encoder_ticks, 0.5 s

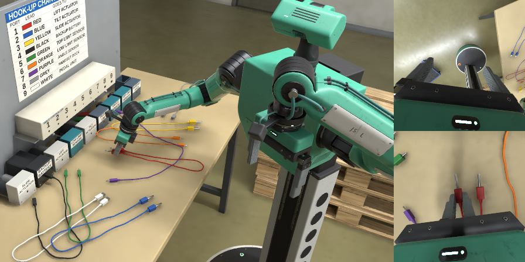R joints -28 44 22 116 33 -82 49, 375 -574 840, 24 -24 -94, -71 -70 0, 15. L joints 130 52 -94 95 119 -115 48, 505 318 1403, 0 0 -100, 0 -100 0, 110. Torso joints 717. Base. Camera 1088 761 1968, -54 -63 -56, -80 60 8
1730,2543,2293,3367,2419,1117,2610,15,3532,2642,983,3126,3400,735,2599,110,717,0,0,2048

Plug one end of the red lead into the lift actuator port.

1726,2559,2315,3391,2441,1089,2618,0,3532,2642,983,3126,3400,735,2599,110,717,0,0,2048
